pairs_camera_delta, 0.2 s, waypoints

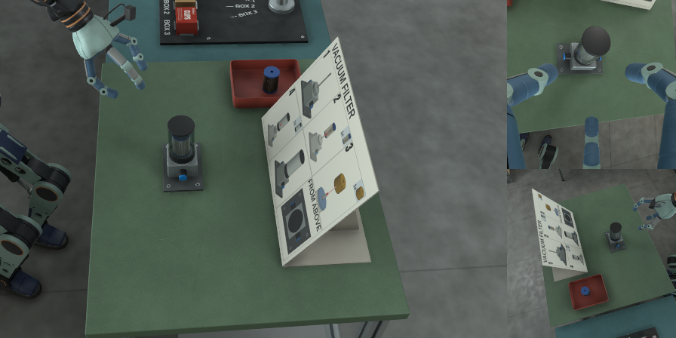R -253 -184 1341, 53 67 51, -36 73 -58, 80, tips 0 -47 146, 41 24 146, -42 24 147. Camera 1201, 6 -61 -79

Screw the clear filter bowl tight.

done
